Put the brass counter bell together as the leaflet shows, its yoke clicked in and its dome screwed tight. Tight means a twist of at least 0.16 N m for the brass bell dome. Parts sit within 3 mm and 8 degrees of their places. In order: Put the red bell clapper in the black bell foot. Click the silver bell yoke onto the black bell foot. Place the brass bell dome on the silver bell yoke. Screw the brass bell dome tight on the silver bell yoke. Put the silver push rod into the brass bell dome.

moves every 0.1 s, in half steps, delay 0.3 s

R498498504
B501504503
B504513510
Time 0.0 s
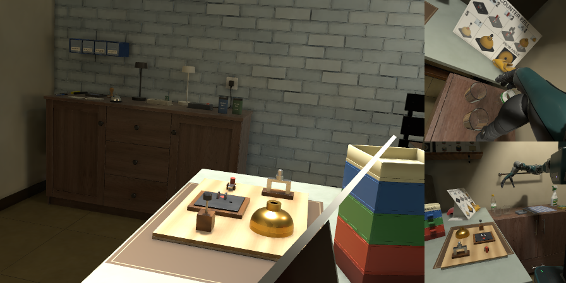C511 R400515349500600500586500449096t515488623i521606624m504606625r487607622l472604602e299476342

B508526519
B511538528
B514549536
R505500504 B515557542
B516561545
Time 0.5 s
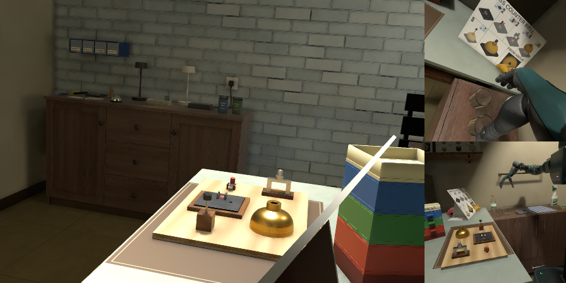C511 R412515359500600501588500453096t515488623i521606624m504606625r487607622l472604602e313476346

B516561546
B516559544
B515555541
B513547535
B510537528
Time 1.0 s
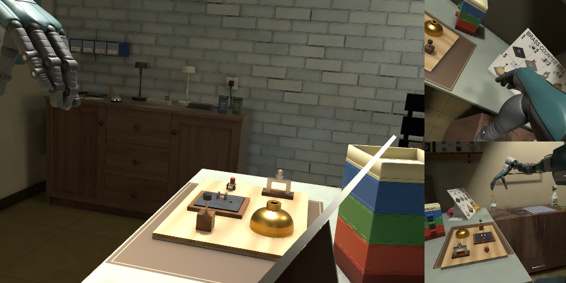C511 R455515400500600500595500470096t515488623i521606624m504606625r487607622l472604602e354476367

B507525519
B503512509
hold
hold
hold
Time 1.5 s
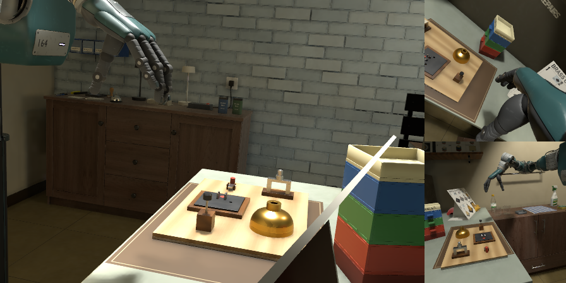C511 R470515420500600500597500477096t515488623i521606624m504606625r487607622l472604602e375476382

hold
hold
hold
hold
hold
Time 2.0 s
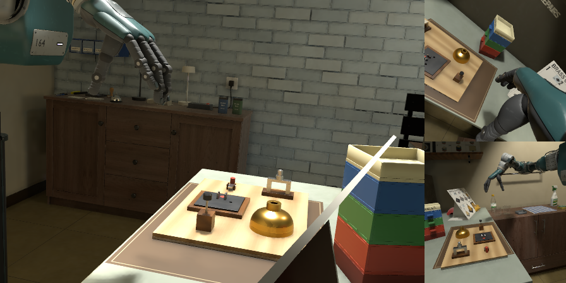C511 R470515419500600500597500477096t515488623i521606624m504606625r487607622l472604602e375476381

E496501
E479505
E450513
E415521
E385529
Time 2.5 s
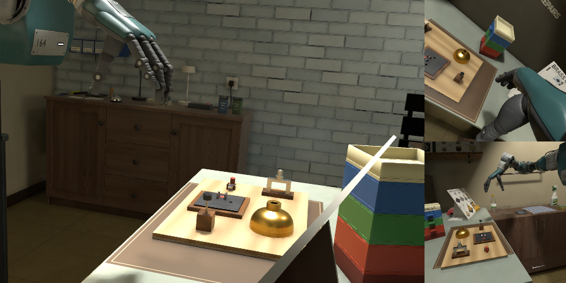C511 R470515419500600500597500477096t515488623i521606624m504606625r487607622l472604602e375476381

E365533
E359535
E366533
E387528
E419520
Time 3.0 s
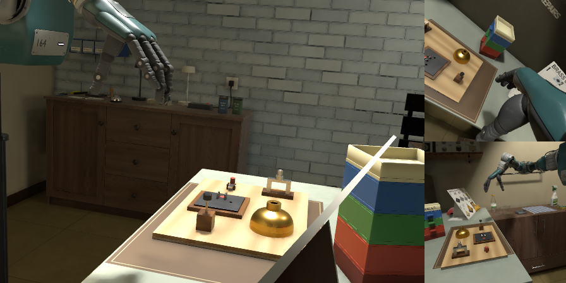C511 R470515419500600500597500477096t515488623i521606624m504606625r487607622l472604602e375476381

E454512
hold
hold
hold
hold
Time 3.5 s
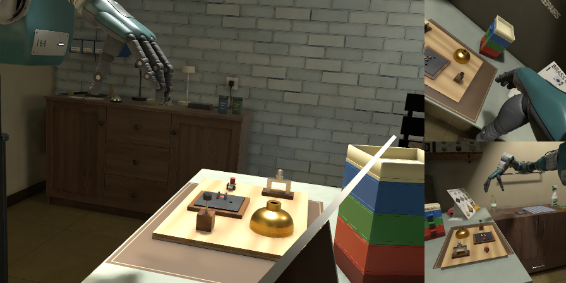C511 R470515419500600500597500477096t515488623i521606624m504606625r487607622l472604602e375476381

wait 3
Ri498500500m500487500r500495501
Ri496500500m500461491r500472499l501485506
Ri495500500m501444468r501440477l505454502
Rm502456454r502443452l507438477
Ri498500500m502480462r506470449l506455454
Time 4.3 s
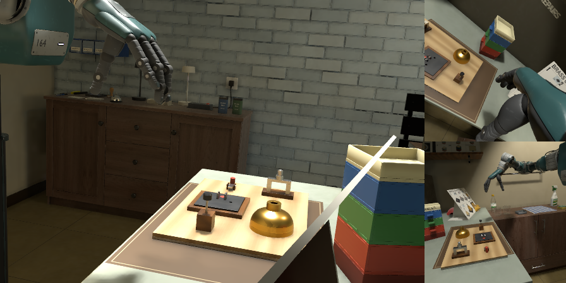C511 R470515419500600500597500477094t515488623i519605624m504588624r487596623l472600604e375476381

Rm501495481r502493473l504484459
Rr500500493
Rr500500496l501500495
R504502511t500504501i500496501m500500499l501501498
R516508526t500510502i500490502
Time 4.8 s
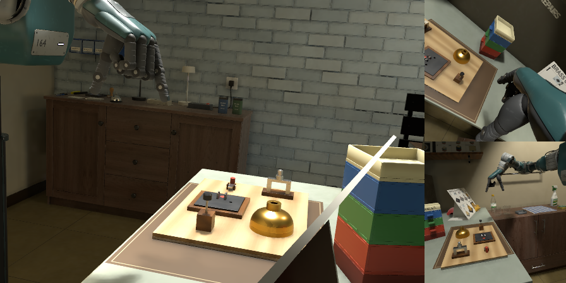C511 R470515419500600500597500477072t515488623i515605624m506543575r491540570l478538561e375476381

R527518546t500512501i500488501
R540526564t500513500i500487500
R547532579t500510500i500489500
R552534586t500511500i500488500
R552532586t500512500i500488500
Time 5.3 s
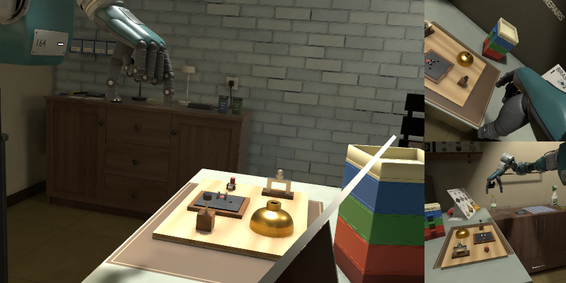C511 R477519429500600500597500477048t515503625i515589625m506543574r491540566l479539560e387479381

R552532586t500511500i500488500
R551530586t500510500i500495500e603524538
R553532585t500499500i500498500
R553530585t500511498i501485497m500500498r499501498l500500498
R553532585t500502500i500498500m500501500r499500500l500499500
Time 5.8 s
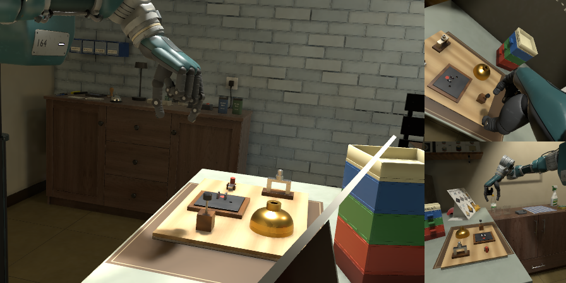C511 R491528452500600500597500477025t515519625i515574626m506543574r491540566l479539560e416487388

R555534583t501510498i501491498m500501500r500500499l500500499
R557536582t500498500i499506501m500500501r500500501l500500501
R557540582
R553546583
R550554580
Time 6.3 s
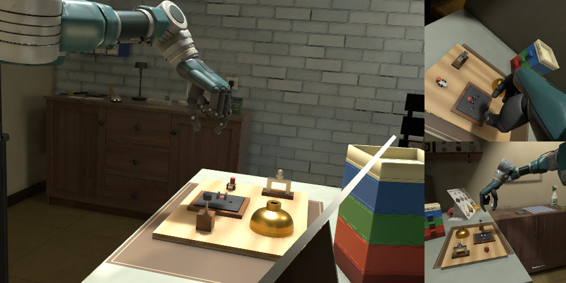C511 R505537471499600500597501477014t516526623i516566624m506544574r490540565l479539559e440494405

R546560575
R538564565
R523566547
R512562528
R504546511
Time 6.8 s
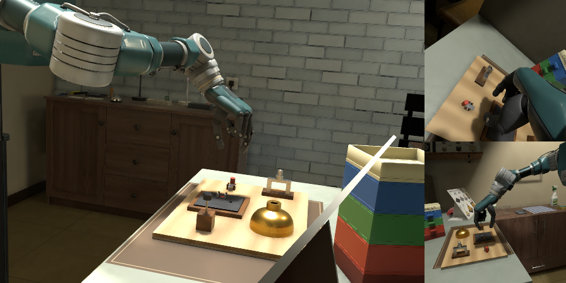C511 R519553493499600500597501477021t515522624i515572625m506544574r490540566l479539560e453502424

R502528506
R499512503
hold
hold
hold
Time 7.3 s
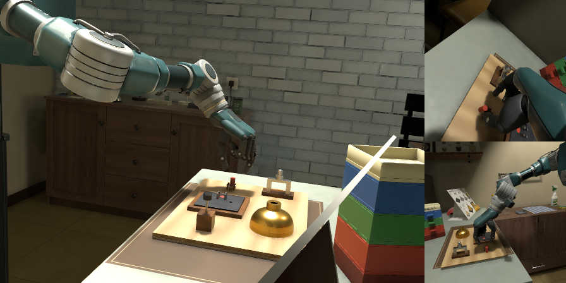C511 R520562495500600500597500477021t515522624i515572625m506544574r490540566l479539560e454506428

hold
R497498503
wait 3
R498510501t500504500i500496500
R496520501i500495500
R494528502t500504500i500495500
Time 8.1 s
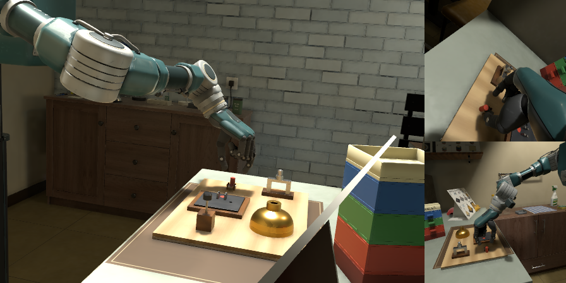C511 R520562495500600500597500477021t515522624i515571625m506544574r490540566l479539560e454506428

R495526504500498500500t500503500i500495500
R497520503t500503500i500495500
R498512501i500495500
R498506501t499503500i500495500
Rt500503500i501495500
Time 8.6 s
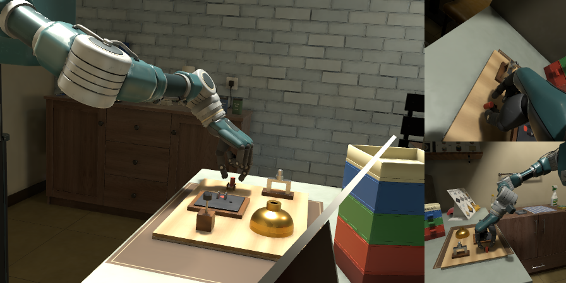C511 R519568495500600500598500478012t515527624i515564626m506543574r490540566l479539560e453509429

Rt500503500i501495500
Rt500503500i500495500
Rt500503501i500494500
Rt500504500i500499499
Rt500501500i501496499
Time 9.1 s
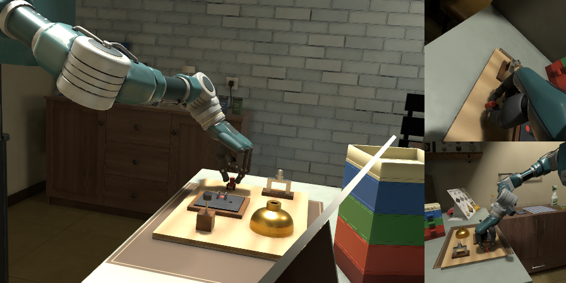C511 R519569495500600500598500478004t515531624i516557626m506543574r490540566l479539560e452509429

Rt500505498i501492497m500500499r500500499l500500499
Rt501509497i502488496m500500497r500500497l501500497
R499494503
R499486503m500500497r500500497l501501497e500498500
R498466501m500500497r500500497e501492497
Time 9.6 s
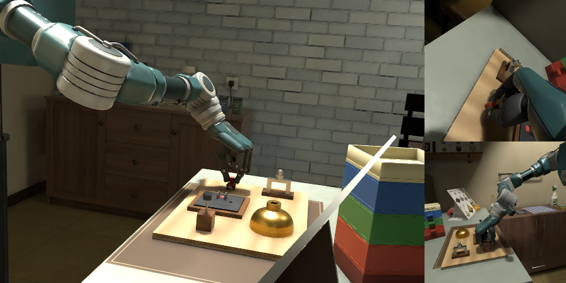C511 R519569495500600500598500478002t515533624i516555626m506544572r490540564l479539558e452509429

R496448495500502500500m500500497l500500498
R489442470m500500497r500500497l500500498
R481452439t501508498i501492498m500500497l500500498
R475476411t501507498i501493498m500500497r500501497l500501498
R474500401t501506498m500501498r500501499
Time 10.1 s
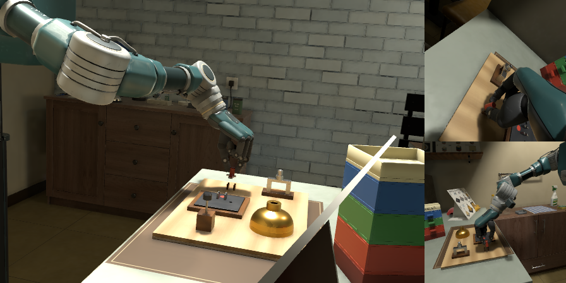C511 R518560493500600501597500477001t515533624i516554625m506544568r490540560l479540555e452506425

R478518414t501504499i501495498m500501500r500502500
R482524438m500500501l500500501
R491524467t501505499m500499502r500500501
R496516489i500496499r500500501
R500508500
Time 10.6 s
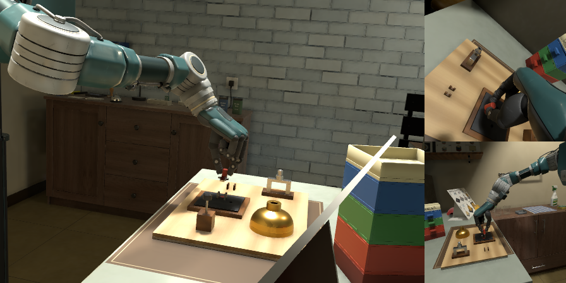C511 R513559470500600501597500477003t515532624i517554626m506545566r490542559l478541553e440502408

hold
hold
hold
R499500503497500499500
R499502504494500496500
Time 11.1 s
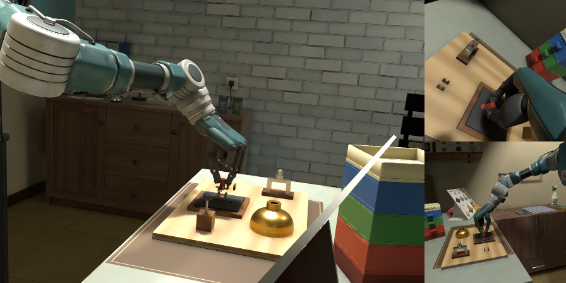C511 R513562468500600501597500477002t515532624i516555626m506544567r490542560l478541554e438503407

R501502508492500494500
R501502508490500495500
R500504506492500496500
R501506504
R499508503
R499508503
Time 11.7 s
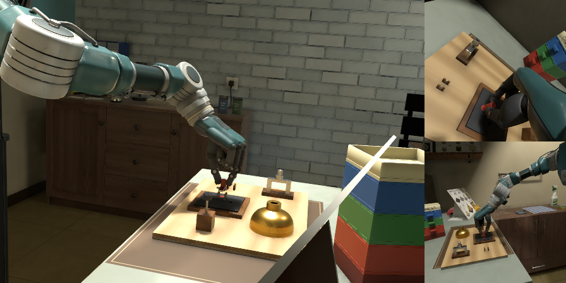C511 R513563469503600494597496477002t515532624i516555626m506544567r490542560l478541554e440504409

R499508503
R499508503
R498506501
hold
hold
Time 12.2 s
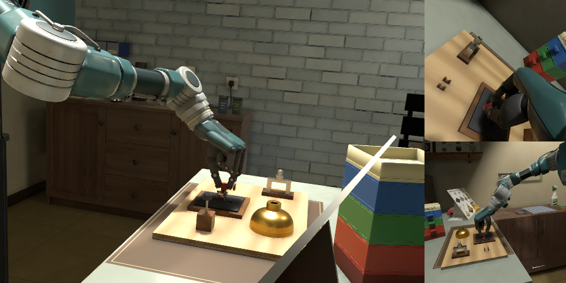C511 R513565469504600494597495477002t515532624i516555626m506544567r490542560l478541554e440505410

hold
R499500503t500502499i500498499
R499502503t500499500i500499500
Ri500501500
Rt500499500i500502500
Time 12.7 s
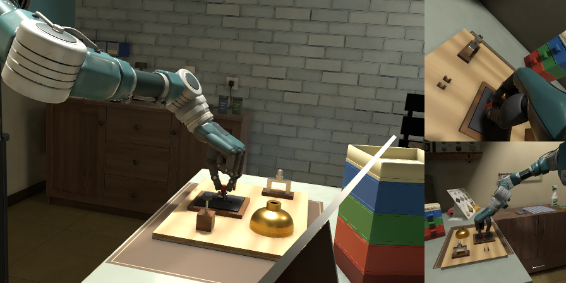C511 R513566469504600494597495477002t515532624i516555626m506544567r490542560l478541554e440505409

Rt500498500i499503500
Rt500497500i499503500
Rt500492500i499511500m500500502r500500502l500500502
Rt500495500m500501503r500499504l501499504
Rt500498500m500501504r500499505
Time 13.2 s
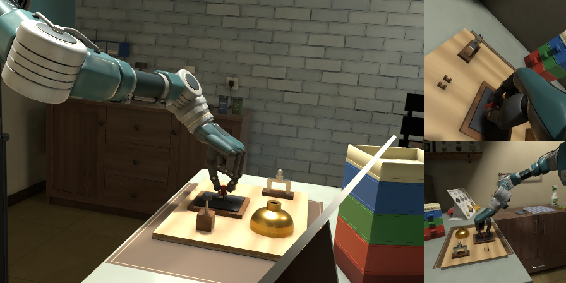C511 R513566469504600494597495477006t515530624i516557626m506544567r490542560l478541554e440505410

Rt500502500m500500502r500499503l501499503
R499496503t500501500i500502499m500500502r500500502l500500502
R499484503t500494500i500507499m500500502l500500501
R499468503503500501500t500488500i500512500
R506448506t500484500i500516500r500500501
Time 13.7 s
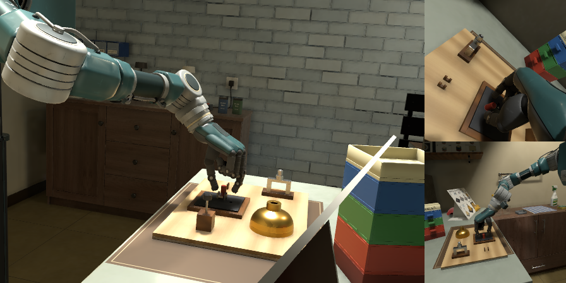C511 R513566469504600494597495477016t515525624i515568626m506544571r490540565l479539559e440505410

R519436512503500501500t500484500i500516500m500499501
R549444529503500501500
R573462544503500503500
R590486555
R591502555503500501500l500499501e553506579
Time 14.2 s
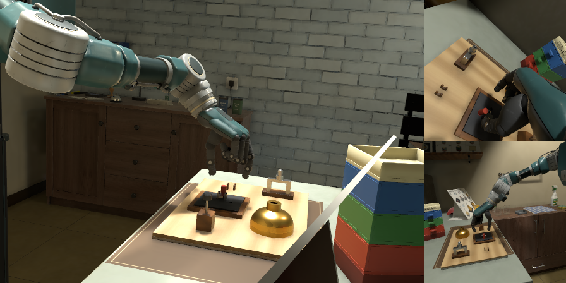C511 R519554471503600496597497477046t515505624i515589625m506544574r490541566l479540559e444500411

R582510547
R566512538502500499500
R547510526504500499500
R531510517
R515508507502502499500
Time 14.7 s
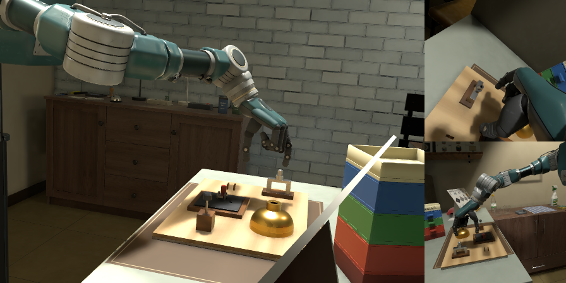C511 R539553483500600498597500477048t515503624i515590625m506543574r490541566l479539560e458499431

hold
hold
hold
R499514503t500502500i500497500
R499530503t500511500i500489500m500500499r500500498l500501498
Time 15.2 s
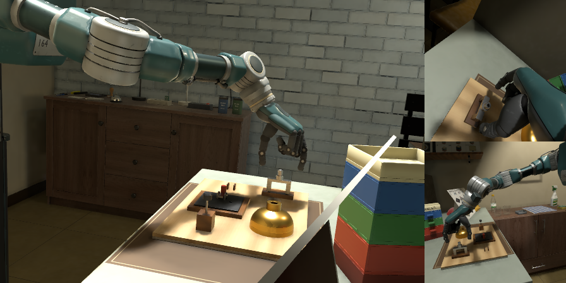C511 R545555486500600500597500476048t515503624i515590625m506543574r490541566l479539560e459500435

R501538502t500503500i500497500m500500501r499500500l500501500
R500534500t500511500i500490500m500500498r500500498l500500498
R498526501t500501500i500498500m500500501r500500501l500500501
R496518501t500503500i500495500
R496510501t500497500i500495500
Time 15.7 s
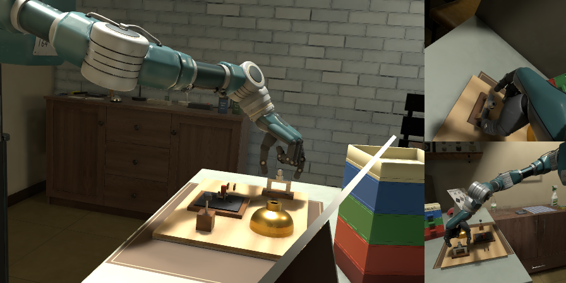C511 R546562486500600500597500476037t515511625i515583625m506543574r490540565l478539559e459503436

R499504503i500499500
Rt501510499i501492499m500500499r500500499l501500499
Rt501521498i502482497m500500497r500500497l501500497
Rt502527495i503475494
Rm500500497r500500497l501500497
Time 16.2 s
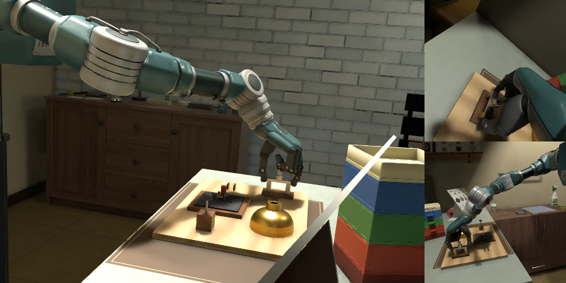C511 R546565486500600500597500476034t515511624i515577625m506543574r490541566l479539560e459504437

Rt502527494i503473493m500500497r500500497
Rm500500497r500500497l500500498
Rm500500497r500500497l500500498
R499492503
R499484503m500500497r500501497l500501498
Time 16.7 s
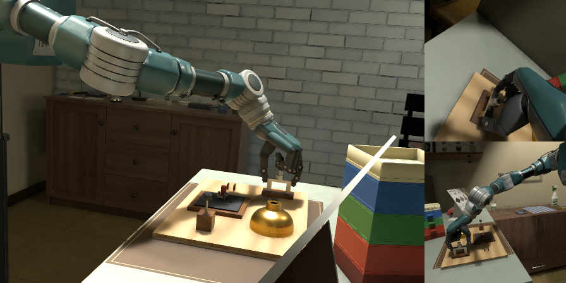C511 R545565486500600500597500476031t515514624i516577625m507543569r490540561l479539555e458504437

R498466501
R493448498m500500497l500501498
R473438484r499501498
R449438469
R428456453m500501499r499501499l500501499e460492423
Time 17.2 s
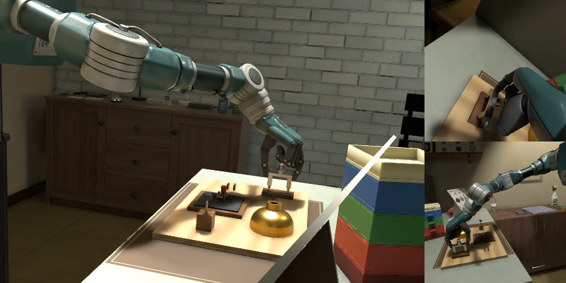C511 R545557485500600500597500476031t515514624i516577625m507544565r490541557l479541552e459501435

R417476445
R409494441
R409502441
R412518442
R423530449
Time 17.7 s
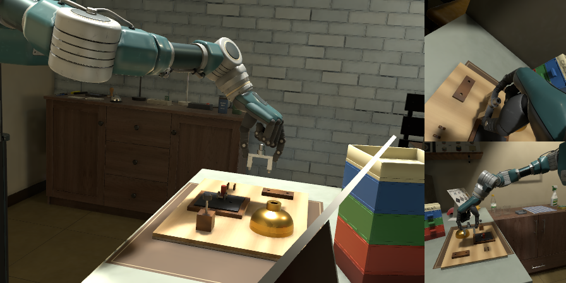C511 R527549473501600500597499476032t515514624i516577625m507544563r490542556l478542551e448498415

R449544469
R477552489
R494544500
R499526503
hold
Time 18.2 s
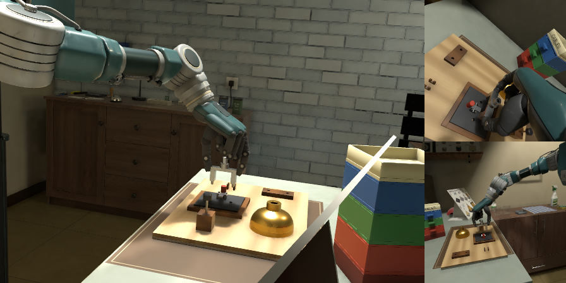C511 R511559462500600500597500476032t515514624i516577625m507544563r490542556l478542551e434501403

hold
hold
R498500501502498499500
R498502501507498495500
R497504499507500495500
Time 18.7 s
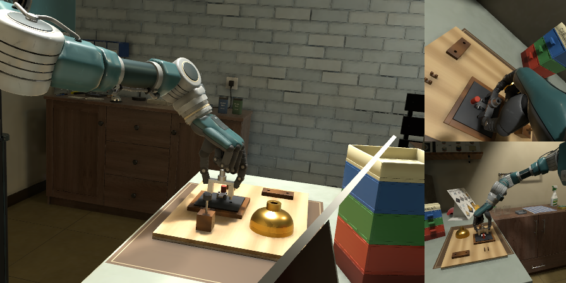C511 R511561462500600500597500476032t515514624i516577625m507544563r490542556l478542551e434503403

R498502501
R499504503502500499500
R499508503
R498510501
R498508501
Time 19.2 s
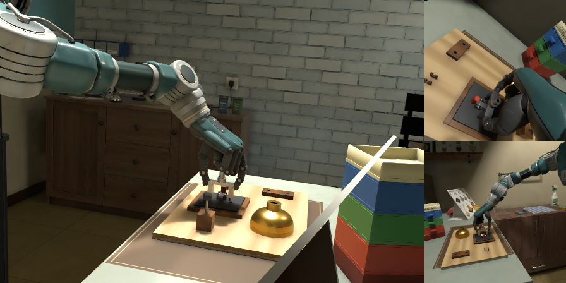C511 R511562462502600505597499477032t515514624i516577625m507544563r490542556l478542551e432503402

R499508503
R499508503
R499508503
R499510503
R498506501
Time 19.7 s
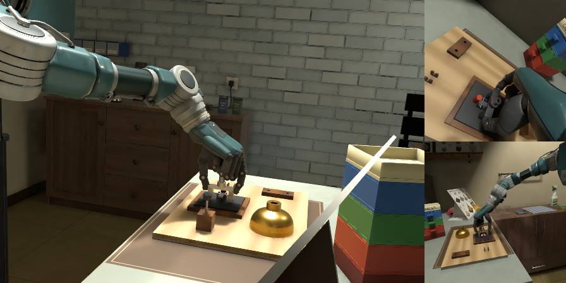C511 R511564462502600505597499477032t515514624i516577625m507544563r490542556l478542551e432504402

R498500501
R498496501
R498494501
R498494501
hold
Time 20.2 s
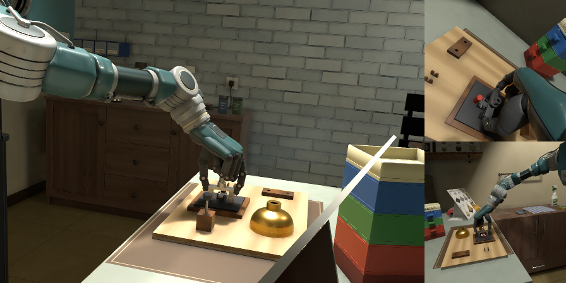C511 R511564462502600505597499477032t515514624i516577625m507544563r490542556l478542551e432504402

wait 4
R499498503t501514499i501486498
Rt500501500i500499500
R499500503t500499500i500501500
Rt500499500i500501500
Rt500499500i500502500
Rt500498500i500502500
Rt500493500i500508500m500499504r500500503l501498502
Rt500493500i500509500m500500506r500499504l501497503
Rm500500506r501497505l500499504
R499496503t500499500m500500506r500499505l500499503
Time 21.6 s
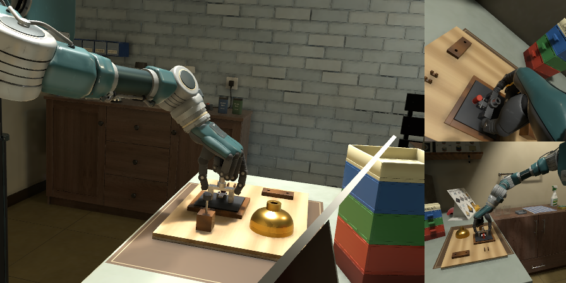C511 R511564462502600505597499477037t515510624i516581625m507544563r490542556l478542551e432504402

R499484503497490499500t500495500i500506500m500499505r500500504
R501470502497480499500t499490500i499511500r500501503l501500502
R505456496498476501500t500485499i500515499r500500502l501500502
R514448486498474501500i500510498r500500502
R537460466498474501500l500500502
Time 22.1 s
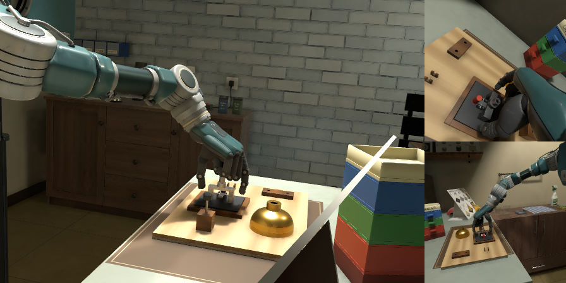C511 R512561461502600504599498484055t515499625i515595626m507543573r490540564l478539556e431502401

R557482446498474501500
R567502432498476501500t500499500
R566510430498476501500l500500501
R559512439498476501500
R547508452497474499500
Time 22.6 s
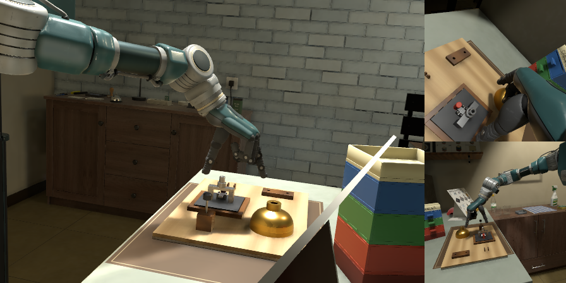C511 R521554452501600502600499505070t515488623i515603625m507543574r490540566l479539559e432495398

R530508466497474499500
R517506481497480499500e517474507
R506504492497490499500e516464503
hold
hold
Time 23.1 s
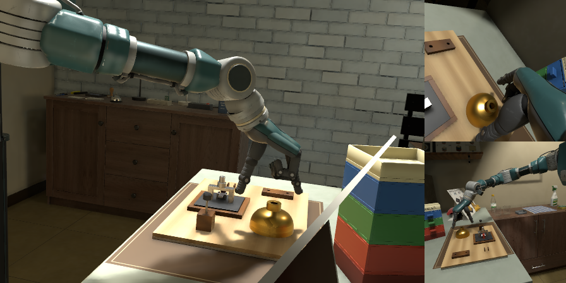C511 R534557438499600501596500529070t516488623i515603625m507543574r490540566l478539560e436491401

R497498503500500500500
hold
hold
hold
hold
hold
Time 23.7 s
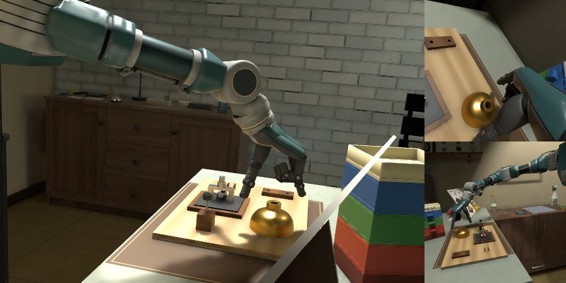C511 R534557438500600500595500530070t516488623i515603625m507543574r490540566l478539560e437489401

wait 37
Rm500500502
Ri502503499m499502514r500500504l501500501
Ri504503500m498514535r499503529l501498516
Ri505502500m498545546r496531552l499512540
Rm499553533r497561547l493545545
Ri502501500m500544513r499559523l492565523
Rm500523501r501531503l495546503
Rm500510500r501513498l499522493
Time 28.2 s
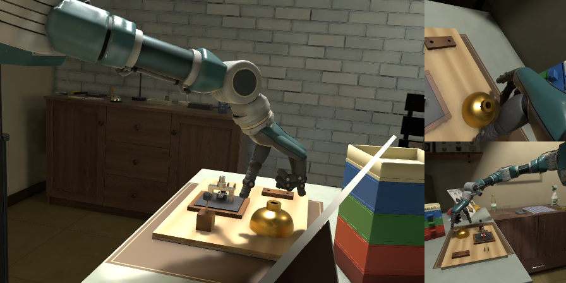C511 R534557438500600500595500530091t515488623i520606624m504583624r487570620l477553602e437489401

Rm500504500l500508496
hold
R499508503e506494504
R498522507500498500500e519464510
R498528505e527444516
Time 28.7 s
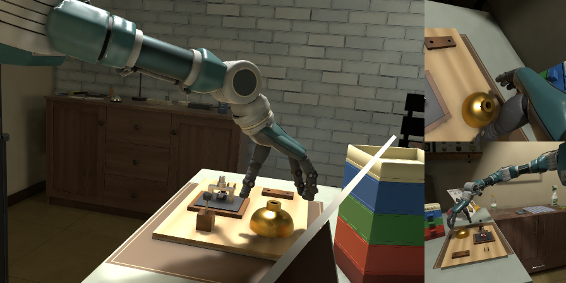C511 R534557438500600500595500530096t515488623i521606624m504606626r488606622l472604602e437489401

R500518500e519468512
hold
hold
hold
hold
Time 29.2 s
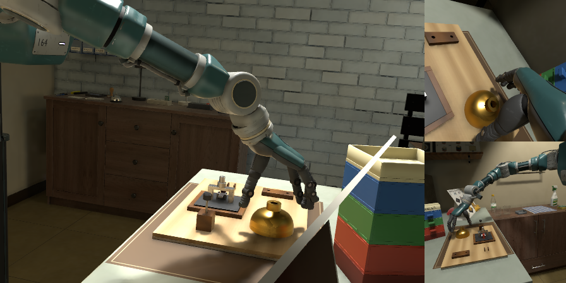C511 R535562438500600500595500531096t515488623i521606624m504606626r488607622l472605602e441481403

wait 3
R498500505
hold
hold
R497498503
hold
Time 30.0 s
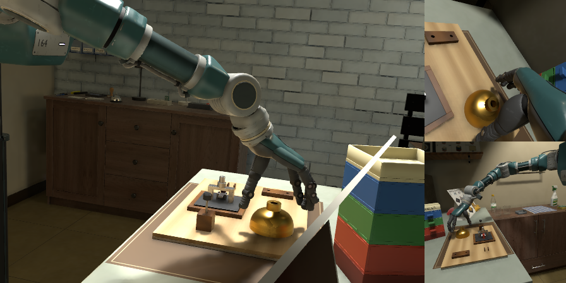C511 R535562438500600500595500531096t515488623i521606624m504606626r488607622l472605602e441481403

Rt500509501i500496501m500496499r500496500l501497502
Ri500495502m500495500r500495500
Rt500508501i500495501m500495500r500496500l500497502
Rt499506500i500494500m500494500r500496500l500497501
Rt500506500r500496500l500497502
Rt500505500i500496500m500495500r500496500l500495502
Rt500506500i500495500m500494500r500496500l500495502
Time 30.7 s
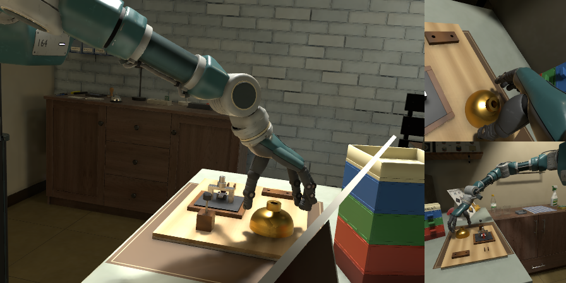C511 R535562438500600500595500531088t515497624i521600626m504600625r488602622l472601604e441481403

Rt500507500i500495500r500496500l500499501
Ri500496500m500495500r500496500l500497501
Rt500505500i500495500m500495500r500496500l500492502
Rt500504500i500495500m500495500r500496500l500495502
Rt500504500i500495500m500495500r499496500l500497500
